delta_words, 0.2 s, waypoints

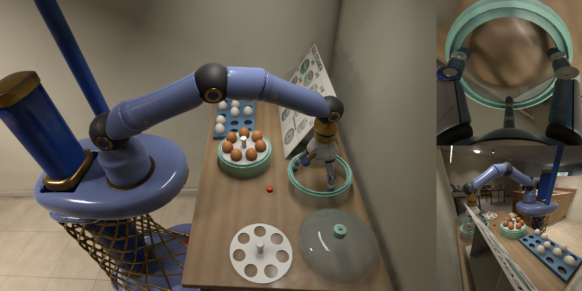R 239 716 612, 0 100 0, -21 0 98, 138, tips 0 -78 148, 66 38 148, -67 38 149. Base. Camera 780, -9 67 74, 99 13 0

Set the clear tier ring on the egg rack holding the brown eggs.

R up 2 tipaway 0 open 4t500488495i513508493m488507493 B500500500
